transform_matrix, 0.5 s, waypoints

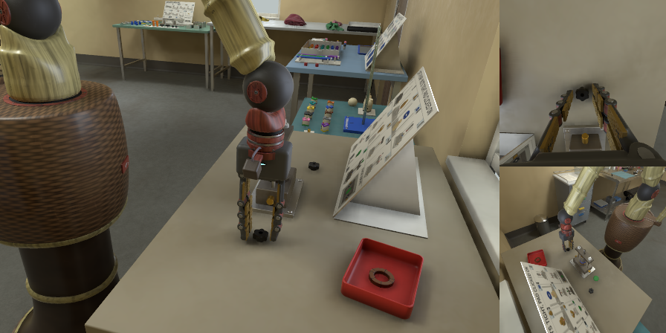R 545 -308 829, 0 0 -100, -96 27 0, 42. Base. Camera 495 -913 1263, 4 89 -44, 100 -3 3
matrix: -0.271 -0.962 -0.003 0.545 -0.962 0.271 -0.001 -0.308 0.001 0.002 -1.000 0.829; gripper: 0.042
base: 0.000 0.000 0.000

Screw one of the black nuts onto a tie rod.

matrix: -0.269 -0.963 -0.001 0.547 -0.963 0.269 -0.001 -0.308 0.002 0.001 -1.000 0.827; gripper: 0.019
